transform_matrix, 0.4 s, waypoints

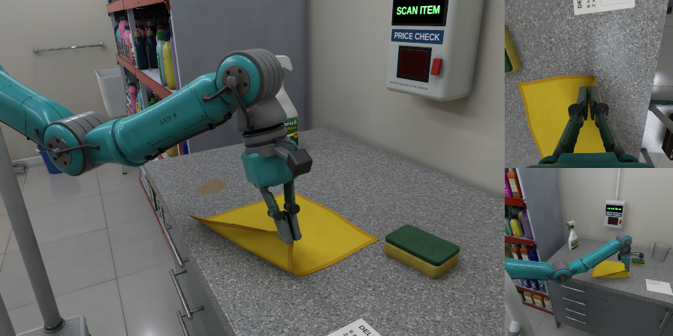R 822 -662 985, 11 -22 -97, -99 -4 -10, 2. Camera 584 -1114 1298, 35 86 -38, 91 -40 -6
matrix: 0.016 -0.994 0.108 0.822 -0.974 -0.040 -0.224 -0.662 0.227 -0.102 -0.969 0.985; gripper: 0.002

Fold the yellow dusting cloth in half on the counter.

matrix: -0.011 -0.979 0.205 0.895 -0.953 -0.052 -0.298 -0.656 0.303 -0.199 -0.932 1.000; gripper: 0.000
